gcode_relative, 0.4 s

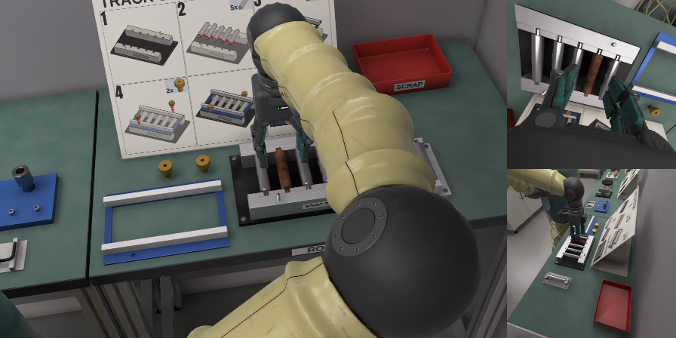R 671 21 940, -1 1 -100, -85 53 1, 55. Camera 219 -543 1700, 38 55 -74, 77 -63 -7

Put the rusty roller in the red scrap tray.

G91 G1 X-0.6 Y-0.4 Z-4.4 A0.0 B0.0 C0.0 S39.2
